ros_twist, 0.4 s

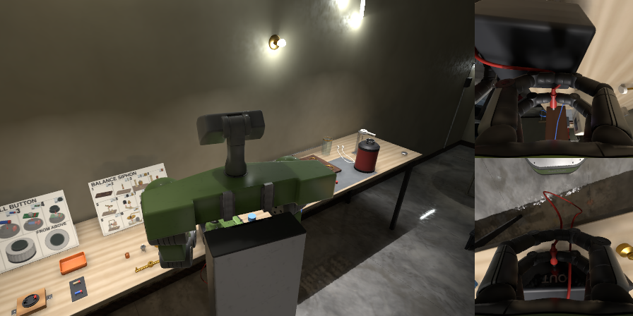R 450 -35 35, 0 0 -100, 3 100 0, 0, tips 18 -4 131, 18 6 131, -18 10 129, -18 -11 129. L 582 -63 91, 5 -43 -90, 100 8 2, 0, tips 18 6 127, 18 -5 127, -18 -11 129, -18 10 129. Base. Camera -641 231 1085, 84 -30 -45, -34 -94 -1

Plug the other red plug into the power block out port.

right_twist: {linear: {x: 0.009, y: -0.001, z: 0.000}, angular: {x: 0.00, y: 0.00, z: 0.00}}
right_gripper: {position: 0.000}
right_thumb: {thumb_x: 0.000, thumb_y: 0.000, thumb_z: 0.000}
right_index: {index_x: 0.000, index_y: 0.000, index_z: 0.000}
right_middle: {middle_x: 0.000, middle_y: 0.000, middle_z: 0.000}
right_ring: {ring_x: 0.000, ring_y: 0.000, ring_z: 0.000}
left_twist: {linear: {x: 0.000, y: 0.000, z: 0.000}, angular: {x: 0.00, y: 0.00, z: 0.00}}
left_gripper: {position: 0.000}
left_thumb: {thumb_x: 0.000, thumb_y: 0.000, thumb_z: 0.000}
left_index: {index_x: 0.000, index_y: 0.000, index_z: 0.000}
left_middle: {middle_x: 0.000, middle_y: 0.000, middle_z: 0.000}
left_ring: {ring_x: 0.000, ring_y: 0.000, ring_z: 0.000}
cmd_vel: {linear: {x: 0.000, y: 0.000}, angular: {z: 0.000}}
